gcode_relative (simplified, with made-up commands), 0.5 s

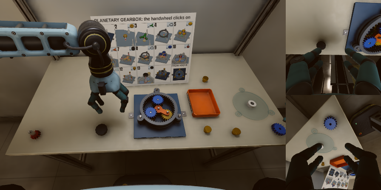R 321 -514 115, 22 30 -93, -81 59 0, 55, tips 18 -36 131, 19 36 131, -19 36 131, -19 -36 131. L 359 96 136, -22 -2 -97, 3 -100 1, 57, tips 19 36 131, 19 -37 132, -19 -36 131, -19 36 131. Base. Head -1 56. Camera 124 -4 539, 56 -1 -83, -2 -100 0

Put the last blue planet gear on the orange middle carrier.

T1 G91 G1 X3.2 Y-23.9 Z-7.1 A0.1 B-0.4 C-40.4 S55.7
T2 G91 G1 X-31.9 Y133.3 Z11.1 A0.4 B-7.3 C0.4 S55.9
T2 M100 (index) 0.0 1.4 -0.9
